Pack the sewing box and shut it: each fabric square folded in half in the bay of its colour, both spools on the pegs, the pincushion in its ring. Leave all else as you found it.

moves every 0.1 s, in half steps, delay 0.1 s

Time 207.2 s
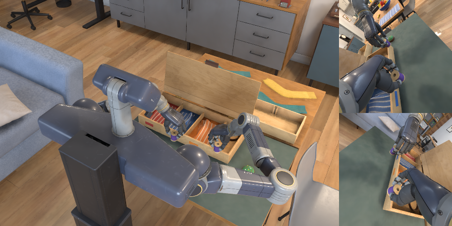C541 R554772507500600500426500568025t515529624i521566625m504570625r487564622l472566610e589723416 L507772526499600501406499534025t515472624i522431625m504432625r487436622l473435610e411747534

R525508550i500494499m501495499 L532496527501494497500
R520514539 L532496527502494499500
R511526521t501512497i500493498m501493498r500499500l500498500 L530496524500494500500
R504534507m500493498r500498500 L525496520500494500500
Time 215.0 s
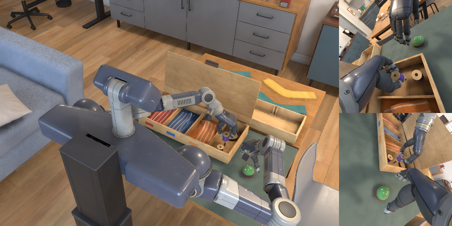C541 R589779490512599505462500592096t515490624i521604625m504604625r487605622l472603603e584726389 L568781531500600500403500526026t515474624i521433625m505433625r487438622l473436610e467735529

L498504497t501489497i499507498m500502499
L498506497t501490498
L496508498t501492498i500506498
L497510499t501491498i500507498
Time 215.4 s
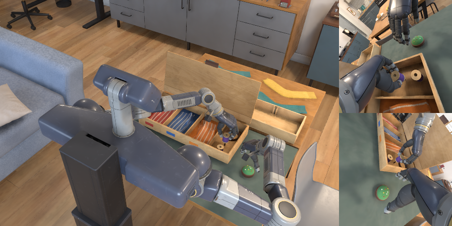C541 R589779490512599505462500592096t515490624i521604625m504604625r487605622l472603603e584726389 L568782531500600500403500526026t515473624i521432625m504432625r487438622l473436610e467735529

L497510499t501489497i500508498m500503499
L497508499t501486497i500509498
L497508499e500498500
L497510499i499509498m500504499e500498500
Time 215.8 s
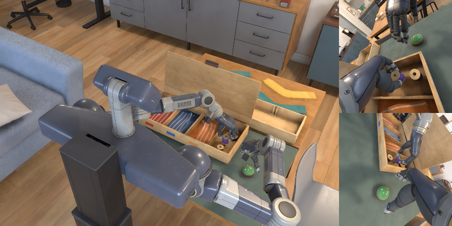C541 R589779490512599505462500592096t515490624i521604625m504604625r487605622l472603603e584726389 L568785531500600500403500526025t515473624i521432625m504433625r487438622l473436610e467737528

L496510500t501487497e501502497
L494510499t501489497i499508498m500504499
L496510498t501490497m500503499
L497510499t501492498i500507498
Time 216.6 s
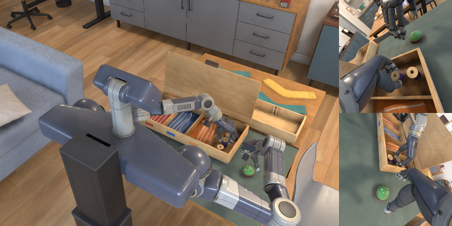C541 R589779490512599505462500592096t515490624i521604625m504604625r487605622l472603603e584726389 L568790531500600500403500526026t515473624i521432625m504433625r487438622l473436610e467738528

L497506499m501503499
hold
L497498499
hold
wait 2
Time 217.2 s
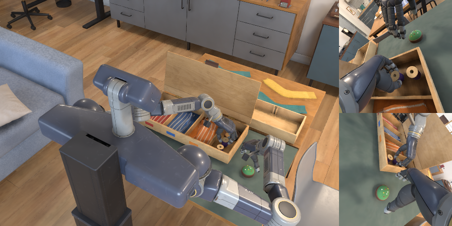C541 R589779490512599505462500592096t515490624i521604625m504604625r487605622l472603603e584726389 L568790531500600500403500526025t515473624i521432625m504433625r487438622l473436610e467738527

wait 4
Rt500499500i501500500m500501500r500491501l500498501
Ri502501500m501501501r501459493l501479506
Rt500498499m502502500r502441470l505448496
Ri502501500r503450448l507440469
Rr502477454l505461452
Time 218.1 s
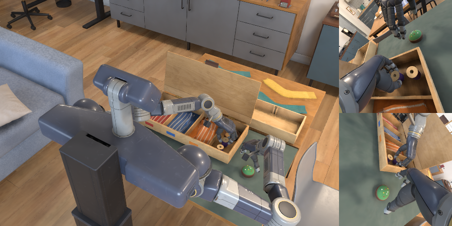C541 R589779490512599505462500592096t515488623i523605624m505605626r488563613l474578609e584726389 L568790531500600500403500526025t515473624i521432625m504433625r487438622l473436610e467738527

Rr501495478l501489464
Rl500500486
Rr500500498l501500498
Rr500501496l501500497
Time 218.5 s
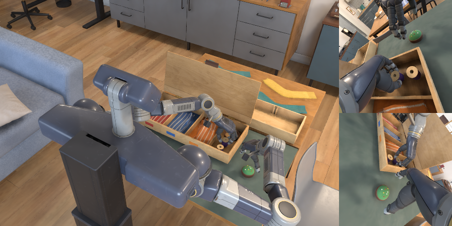C541 R589779490512599505462500592096t515488623i524606624m506606625r490540570l478539563e584726389 L568790531500600500403500526025t515473624i521432625m504433625r487438622l473436610e467738528

hold
Rr500500498l500500498
Rl500500499
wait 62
Lt502488497i500508498m499502500
hold
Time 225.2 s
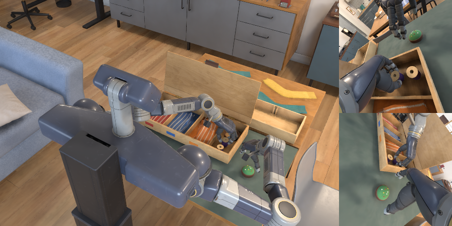C541 R589779490512599505462500592096t515488623i524606624m506606625r490540566l479539560e584726389 L568790531500600500403500526025t515473624i521432625m504433625r487438622l473436610e467738528

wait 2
Lt501490497
Lt501490498
hold
Lt501489497
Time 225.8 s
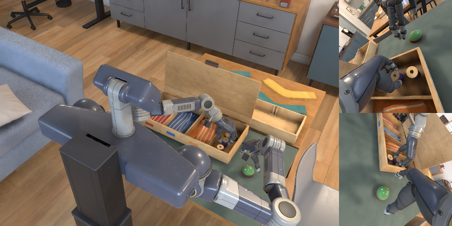C541 R589779490512599505462500592096t515488623i524606624m506606625r490540566l479539560e584726389 L568790531500600500403500526025t516473624i521432625m503433625r487438622l473436610e467738527

hold
Lt501489497
hold
Lt501487497i500509498m501503499
hold
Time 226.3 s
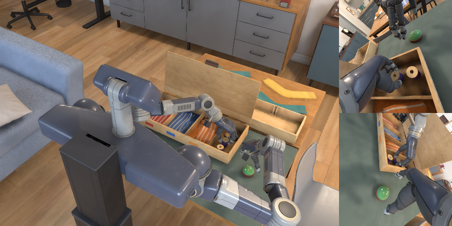C541 R589779490512599505462500592096t515488623i524606624m506606625r490540566l479539560e584726389 L568790531500600500403500526025t516473624i521432625m503433625r487438622l473436610e467738528

hold
hold
Lt500489498
hold
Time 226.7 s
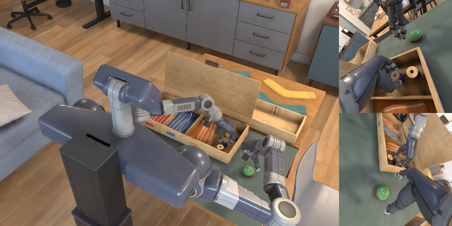C541 R589779490512599505462500592096t515488623i524606624m506606625r490540566l479539560e584726389 L568790531500600500403500526025t516473624i522432625m504433625r487438622l473436610e467738528

Lt500490498i499508498
Lt501491498i499506498m500502499
Lt501492498
Lt501493499i499505499
Lt501492498i499506499
Lt502489497i499507498
hold
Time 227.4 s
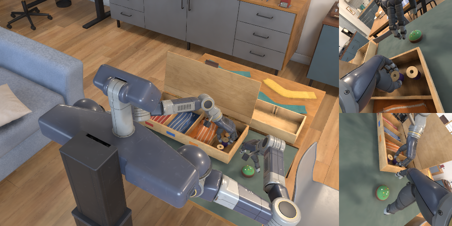C541 R589779490512599505462500592096t515488623i524606624m506606625r490540566l479539560e584726389 L568790531500600500403500526026t515474625i521432625m504433625r487438622l473436610e467738527

Lt501490498
Lt501488497i500509498m500503499
Lt501487497
hold
Li499509498
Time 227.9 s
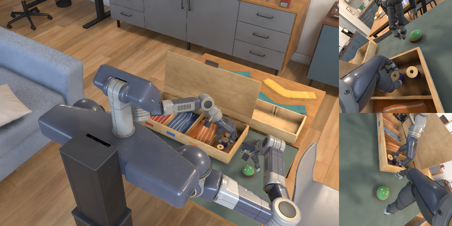C541 R589779490512599505462500592096t515488623i524606624m506606625r490540566l479539560e584726389 L568790531500600500403500526025t516473624i522432625m504433625r487438622l473436610e467738527

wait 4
Lt500488497
Lt500489497
hold
Li499508498
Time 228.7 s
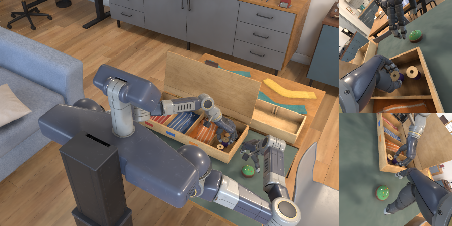C541 R589779490512599505462500592096t515488623i524606624m506606625r490540566l479539560e584726389 L568790531500600500403500526025t515473624i521432625m504433625r487438622l473436610e467738527

Lt501488497
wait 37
L496498498502500499500t501492499i500505499m500502500
Lt500499500i500501500m500501500
Lt500501500i500499500m500499500r500499500l500499500
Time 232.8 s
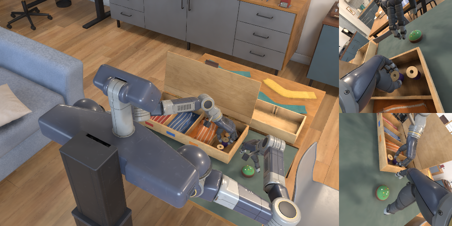C541 R589779490512599505462500592096t515488623i524606624m506606625r490540566l479539560e584726389 L568790531500600501403500526026t515473624i521432625m503432625r487438622l473436610e467738528

L496496500t500500499m500500499
L496490500t500501500i500499500m500499500r500498500l500498500
L496482500t500502500i500498500m500497500r500497500l500497500
L496470498t500509500i500493500m500492500r500489500l501489500
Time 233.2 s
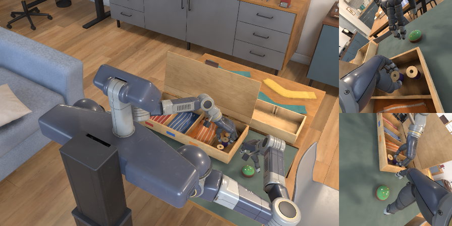C541 R589779490512599505462500592096t515488623i524606624m506606625r490540566l479539560e584726389 L568790531500600501403500526029t515475624i521430626m503431625r487437622l472435610e466738528

L496460498t500507500r500489500l500489500
L494456502i500497500m501496500r500490500l500491499
L491456504t500501500m501500500r500496500
L487450509
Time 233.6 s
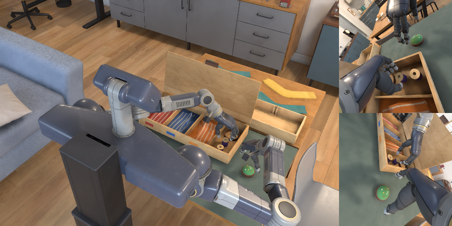C541 R589779490512599505462500592096t515488623i524606624m506606625r490540566l479539560e584726389 L567782531500600501403500526043t515482624i521424626m503424625r487426622l473424610e466736530

L481444515499496498500
L475446521500490496500e474480522
L472452523503484493500
L472458523505478492500
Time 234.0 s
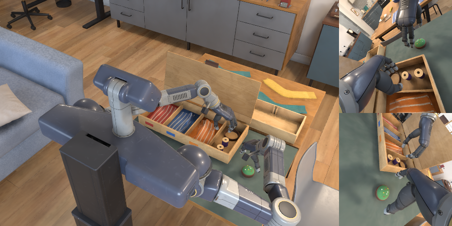C541 R589779490512599505462500592096t515488623i524606624m506606625r490540566l479539560e584726389 L565772534501600501403501523042t515482624i521425626m504425625r487424622l472422609e462732533

L469462522503474491500
L468464525502470489500
L468464528504468488500
L466464529504468488500
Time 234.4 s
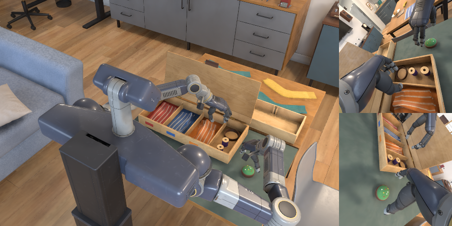C541 R589779490512599505462500592096t515488623i524606624m506606625r490540566l479539560e584726389 L558762540509600505400508503042t515482624i521425626m504425625r487424622l472422609e452731538

L465464527504466488500e459496514
L468464528504468488500e465492513
L470462531505470490500
L473460532503472491500
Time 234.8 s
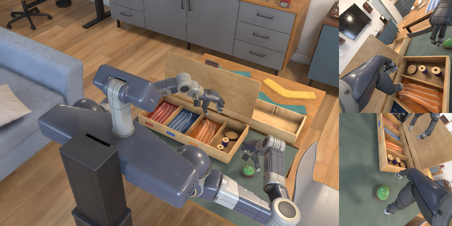C541 R589779490512599504462500592096t515488623i524606624m506606625r490540566l479539560e584726389 L551755547516598511404518479042t515482624i521425626m504425625r487424622l472422609e443731541

Rt500502501i500499500m500499500 L473458529503474491500
R497504499 L474460531503474491500
R496512498t500505502i500497501m500496500 L474462531503472491500
R496520498t500508502m500498500 L476460532503474491500
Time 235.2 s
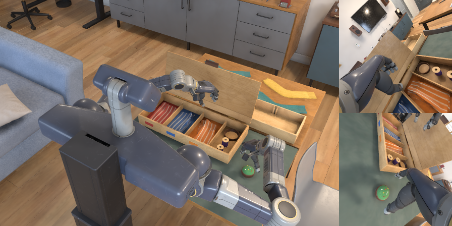C541 R589779490512599505462500592096t515488623i524603625m506606625r490540566l479539560e584726389 L547747553520597517411525462042t515482624i521425626m504425625r487424622l473422609e438729542

R498524497t500501500i500500499m500497500 L478458533505474490500
R498526497t500503500i500499499m500496500 L478456533505474490500e496482505
R496528498t500503499i500499499m500494500 L478456533503474491500e499478506
R496528498t500504500i500502499 L482456535503474491500
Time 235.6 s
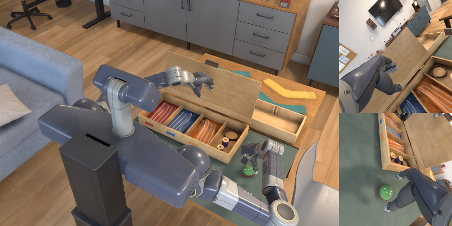C541 R589784490512599504462500592092t515493624i523598627m506602625r490540566l479539560e583730388 L542737562524594525424534444042t515482624i521425626m504425625r487424622l473422609e437727543

R499526498t500504500m500495500 L486454537503474491500i500499500m500499500r500499500l500499500
R500526500 L491450541503476491500
R497528499t500503500i501507498m500499500e498510504 L496448545505478492500t500502500i500498500m500498500r500498500l500498500
R497524499t500508501i500504499m500497500r500500499l500500499 L502452544503480493500i500498500
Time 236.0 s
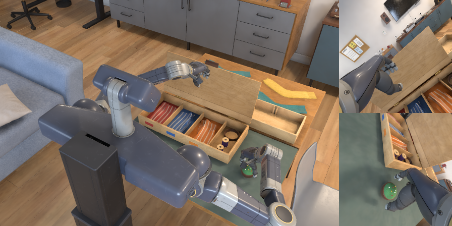C541 R589791490512599504462500592082t515498624i523595627m506595625r490540566l479539560e582733389 L539727570525592532439540432043t515482624i521424626m504424625r487424622l472421609e438723544

R497518499t500501500i501501498m501498500r500501500l501500500 L505458542503484493500t500502500i500498500m500498500r500498500l500498500
R497514499t500502500i500502499l501500500 L504470533502488496500
R498510497t500505500m500497500r500500499l500500499 L501480521501492497500
Rt500498500i500498499m500500501r500500501l499500500 L498488508
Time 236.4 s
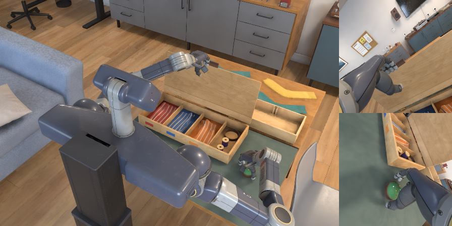C541 R589796490512599505462500592078t515502625i524597626m507593625r490540566l479539559e582735389 L540718580524590536450544425047t514484624i521422626m504422625r487422622l472419609e443717544

hold
Rm500502500r500500501l500500501 L497498499502500499500
Ri500498500
hold
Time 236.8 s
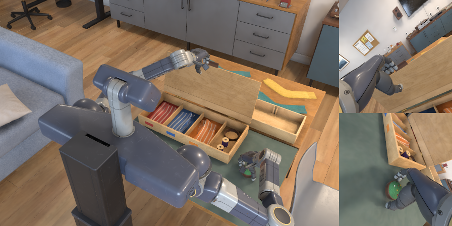C541 R589796490512599505462500592079t515501625i524595625m506593626r490540566l478539559e581736389 L541716581524590537451544425047t514484624i521422626m504422625r487422622l472419609e444717544

hold
hold
R498496501501502502500t500501500i500499500m500499500
R499494503t500506500i500497500m500497500r500500498l501500499
Rt500504500i500495500m500495500r500500499l501500500
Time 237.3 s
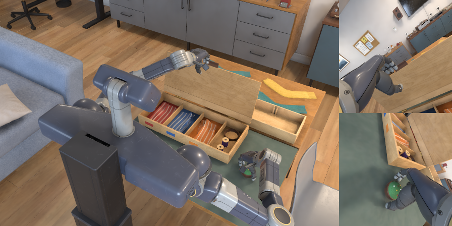C541 R589796490511599505462500593078t515500625i523593625m506594625r490540566l478539560e581736389 L541716581524590537451544425047t514484624i521422626m504422625r487422622l472419609e443717544

R498496501t500501500i500499500m500499500r499500500
Rt500504500i500497500m500497500r499500500
Rt500501500r500500501
Rt500504500i500497500m500497500r501500500l500500499
Rt500502500i500497500m500497500l500501500
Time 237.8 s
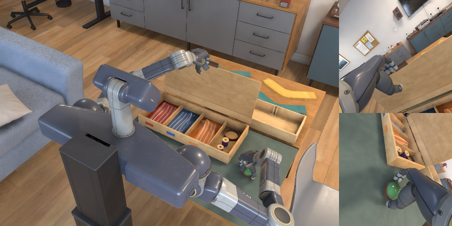C541 R589796490511599505463500593068t515506625i523588625m506588625r490540566l479539560e582736389 L541717581524590537451544425047t514484624i521422626m504422625r487422622l472419609e443717544

Rt500503500i500498500m500498500l500500499
Rt500501500l500500501
Rt500504500i500498500m500497500l500499500
Rt500503500i500496500m500496500
Rt500502500i500499500m500499500
Rt500507500i500496500m500496500r499500498l500501498
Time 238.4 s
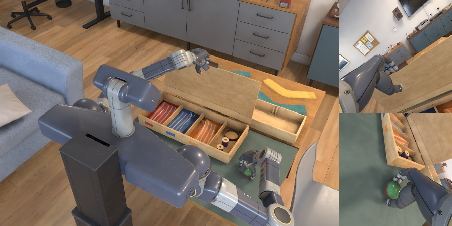C541 R589796490511599505463500593059t515510625i523584625m506583625r491540566l479539559e582736389 L541716581524590537451544425047t514484624i521422626m504422625r487422622l472419609e443717544

Rt501513499i500494500m500494499r500500497l501500497
Rt501511499r500500497l501501497
Rt501512499i500493500m500493499r500500497l501501497
Rr500500497
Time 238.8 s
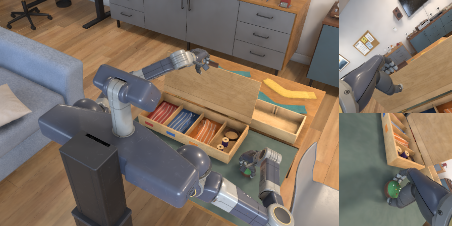C541 R589796490511599505463500593053t515514625i524582626m506582625r490540563l479539556e582736389 L541716581524590537451544425047t514484624i521422626m504422625r487422622l472419609e443717544

Rt500514498i499491499m500492499r500500497l500500498
Rr500500497l500500498
Rl500500498
R499498498t501515498r500501498l500501498
hold
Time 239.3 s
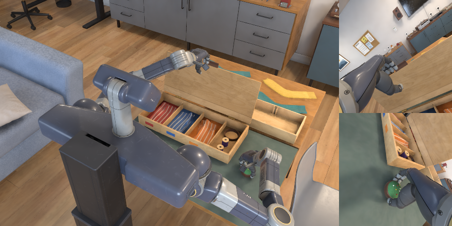C541 R589796490511599505463500593053t515513625i524581625m506581625r490540559l479540553e582736389 L541716581524590537451544425047t514484624i521422626m504422625r487422622l472419609e443717544

hold
R497496499r499501499l500501499
R497492499
R500486500
R501482502i499493499r500501499
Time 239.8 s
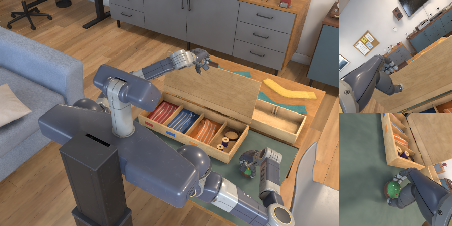C541 R589795490511599505463500593053t515513624i524581625m506581625r490542557l478542551e582735389 L541717581524590537451544425047t514484624i521422626m504422625r487422622l472419609e443717544

R500478504
R500476504
R499476503
R499480503
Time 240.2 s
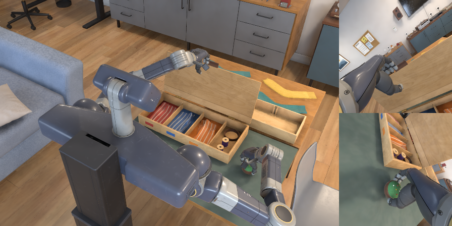C541 R590791491511599505463500593053t515513624i523581625m506581625r490542556l478542551e582734390 L541716581524590537451544425047t514484624i521422626m504422625r487422622l472419609e443717544

R498488501
hold
hold
R499484506e508486509
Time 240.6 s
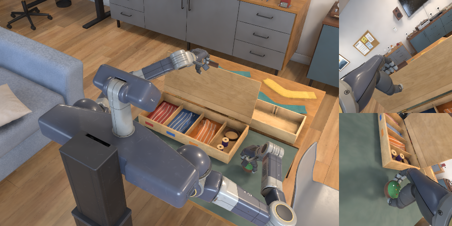C541 R590788491511599505463500593053t515513624i523581625m506581625r490542556l478542551e583732390 L541717581524590537451544425047t514484624i521422626m504422625r487422622l472419609e443717544

R500470512e511478514 Le498494501
R499458520e514476522
R497456525e516476528
R496464534
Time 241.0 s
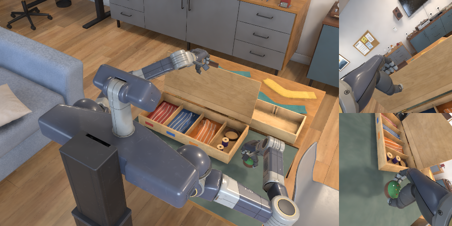C541 R590782495511599505463500593053t515513624i523581625m506581625r490542556l478542551e585729392 L541717581524590537451544425047t514484624i521422626m504422625r487422622l472419609e443716544

R494474539
R491480546
R489484553
R485486557
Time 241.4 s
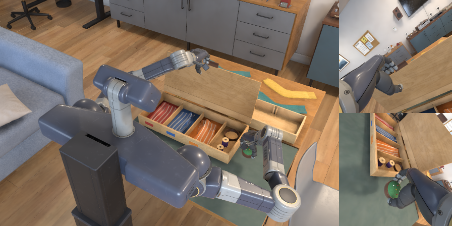C541 R589777502511599505463500593053t515513624i523581625m506581625r490542556l478542551e588725400 L541717581524590537451544425047t514484624i521422626m504422625r487422622l472419609e443716544

R483488559
R484492560e505488563
R486496559e502488563
R483496559e499494562
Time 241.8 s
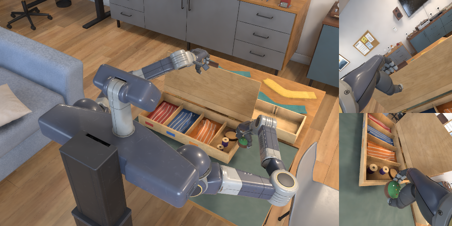C541 R586775517511599504463500593053t515513624i523581625m506581625r490542556l478542551e589723413 L541716581524590537451544425047t514484624i521422626m504422625r487422622l472419609e443716544

R483498559e496498564
R481498560e493498564
R481500560e489498564
R481502560e486500564
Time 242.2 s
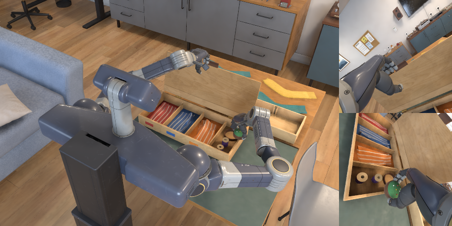C541 R583775531511599504463500593053t515513624i523581625m506581625r490542556l478542551e589722426 L541717581524590537451544425047t514484624i521422626m504422625r487422622l472419609e443716544

R482502557
R485504550
R490506544
R492524536
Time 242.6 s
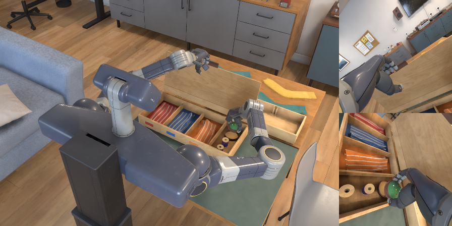C541 R580776543511599504463500593053t515513624i523581625m506581625r490542556l478542551e586722439 L541717581524590537451544425047t514484624i521422626m504422625r487422622l472419609e443716544

R494540528
R497544514t502515498r500501499
R500540504e490518514
R500528500
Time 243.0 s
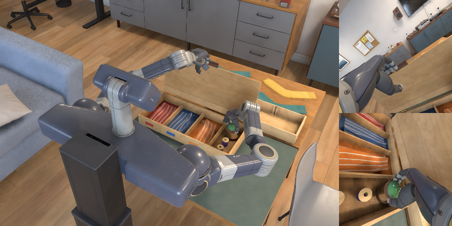C541 R579785548511599505463500593053t515513624i523581625m506581625r490543556l478542551e582726445 L541717581524590537451544425047t514484624i521422626m504422625r487422622l472419609e443716544

R499518498
R499508498
hold
R499498498
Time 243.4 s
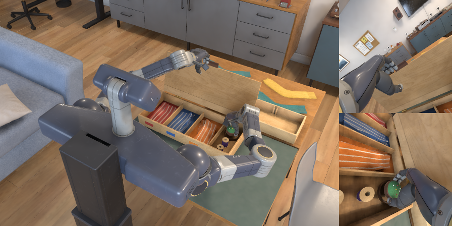C541 R579789548511599505463500593053t516513624i524581625m506581625r490543556l478542551e581728446 L541717581524590537451544425047t514484624i521422626m504422625r487422622l472419609e443716544

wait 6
R500498496
R498498494
R497500492
R497502495
R498504497
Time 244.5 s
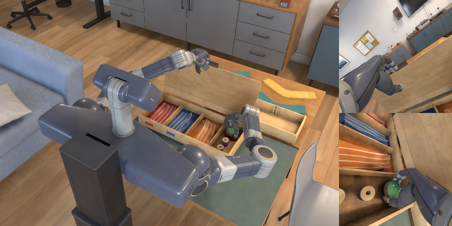C541 R579789548511599505463500593053t516513624i524581625m506581625r490543556l478542551e581728445 L541717581524590537451544425047t514484624i521422626m504422625r487422622l472419609e443716544

R497506499
R497506499
R497506499t500515498
R499506498
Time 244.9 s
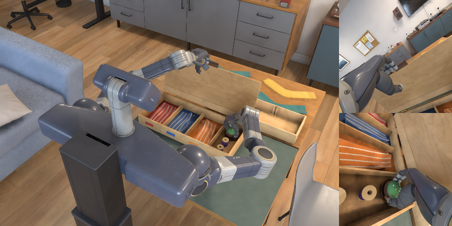C541 R579790548511599505463500593053t516513624i524581625m506581625r490543556l478542551e581729445 L541717581524590537451544425047t514484624i521422626m504422625r487422622l472419609e443716544

R499504498
R499502498
R497502499
R497502499
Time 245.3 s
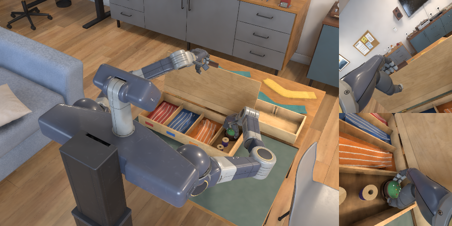C541 R579792548511599505463500593053t515514624i524581625m506581625r490543556l478542551e581730445 L541717581524590537451544425047t514484624i521422626m504422625r487422622l472419609e443716544

R498504497
R499498498
hold
hold
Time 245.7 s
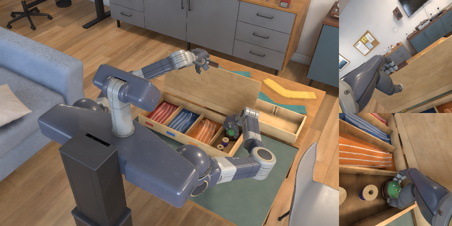C541 R579792548511599505463499593053t515513624i523581625m506581625r490543556l478542551e581730445 L541716581524590537451545425047t514484624i521422626m504422625r487422622l472419609e443716544

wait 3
Rt500508499i500496500m500496499
Rt500499500i500500501m500499500
Rt500499500i500502500m500502500
Rt500498500i500503500m500503500
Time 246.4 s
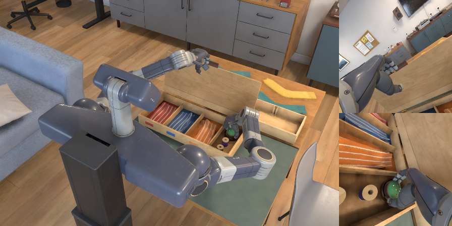C541 R579792548511599505463500593054t515512624i524581625m506581625r490543556l478542551e581730445 L541717581524590537451544425047t514484624i521422626m504422625r487422622l472419609e443716544

Rt500498500i500504499m500504500
Rm500502500
Rt500498500i500501500r500499501l500500501
Rt500496500i500503500m500503500r500498504l501498503
